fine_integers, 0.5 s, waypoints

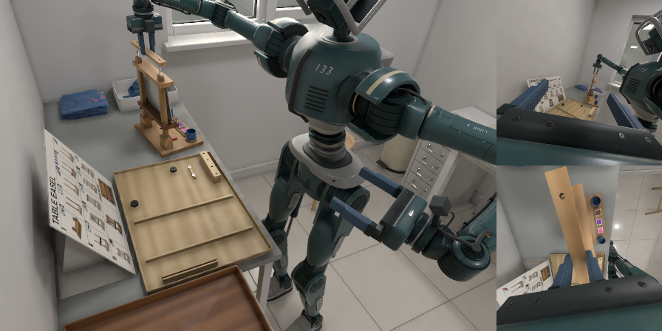R 383 -570 386, 0 0 -100, -99 -11 0, 25. L 301 380 443, 34 -93 14, -94 -35 0, 110. Base. Camera 750 706 876, -43 -66 -61, -86 51 6
38339,-57012,38638,-23360,20965,-20,2490,30134,38003,44267,13453,-9363,15444,11000,0,0,0

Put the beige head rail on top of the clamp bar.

38248,-57100,37204,-23355,20983,-28,35,30136,38010,44264,13453,-9363,15444,11000,-2,-5,0
